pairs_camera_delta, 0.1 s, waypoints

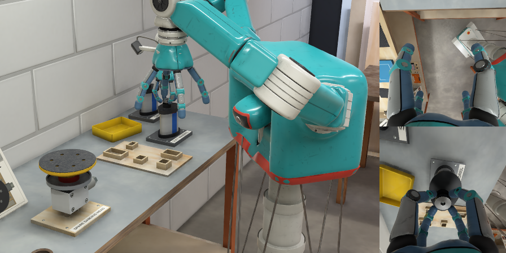R -82 -100 2068, -1 93 36, 42 33 -85, 36, tips 0 -24 122, 25 0 123, 0 25 122, -25 0 123. L -36 -52 1200, -1 93 36, -28 -35 90, 126, tips 0 73 123, 73 0 123, 0 -73 123, -73 0 123. Base. Camera 801, 1 -93 -36

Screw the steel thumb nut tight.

R: position x=+0 y=+0 z=+0 rotation rx=+0.3 ry=-36.1 rz=-13.8 grip=+4 thumb thumb_x=+0 thumb_y=-2 thumb_z=+0 index index_x=+1 index_y=+0 index_z=+0 middle middle_x=+0 middle_y=+1 middle_z=+0 ring ring_x=-2 ring_y=+0 ring_z=+0 | L: position x=+0 y=-1 z=+0 | base forward=+1 left=+0 turn_left=+0.0
